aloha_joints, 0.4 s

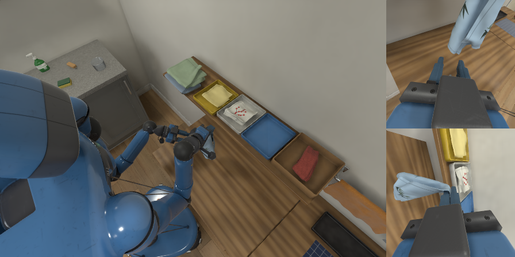R joints -26 20 146 -7 -106 -79, 508 -38 397, 82 27 -51, 53 1 85, 6. L joints 4 -16 134 44 -73 -44, 453 97 195, 64 -61 -47, -70 -72 -1, 35. Torso joints 658. Base. Camera 205 -392 1138, 28 47 -84, 78 -62 -9
[0.077, -0.284, 2.342, 0.764, -1.265, -0.773, 0.37, -0.448, 0.343, 2.544, -0.119, -1.853, -1.377, 0.06, 0.658, 0.000, 0.000, 0.000]

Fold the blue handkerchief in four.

[0.077, -0.284, 2.342, 0.764, -1.265, -0.773, 0.37, -0.448, 0.343, 2.544, -0.119, -1.853, -1.377, 0.02, 0.658, 0.000, 0.000, 0.000]
